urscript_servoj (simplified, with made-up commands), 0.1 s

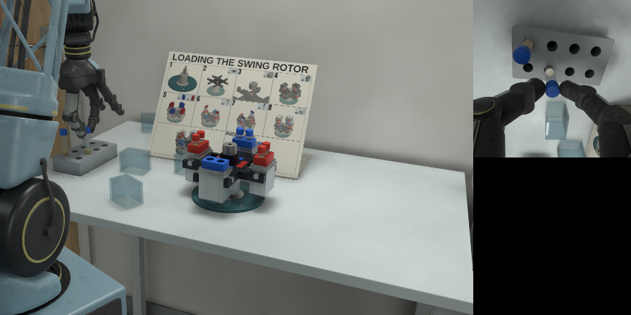R joints -24 20 28 109 -13 52 35, 473 439 109, 5 2 -100, 91 40 5, 16, tips 0 -21 175, 30 124 157, 0 19 178, -30 119 162. Torso joints 321. Base. Camera -213 -663 514, 70 61 -36, 67 -74 3
servoj([-0.4252, 0.3406, 0.4856, 1.8975, -0.2330, 0.9061, 0.6074])
rq_move(228)
set_thumb([0.000, -0.021, 0.175])
set_index([0.030, 0.124, 0.157])
set_middle([0.000, 0.019, 0.178])
set_ring([-0.030, 0.119, 0.162])
set_torso([0.321])
set_base([0.000, 0.000, 0.0000])

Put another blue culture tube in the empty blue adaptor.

rq_move(255)
set_thumb([0.000, -0.020, 0.175])
set_index([0.030, 0.123, 0.158])
set_middle([0.000, 0.016, 0.178])
set_ring([-0.030, 0.125, 0.157])
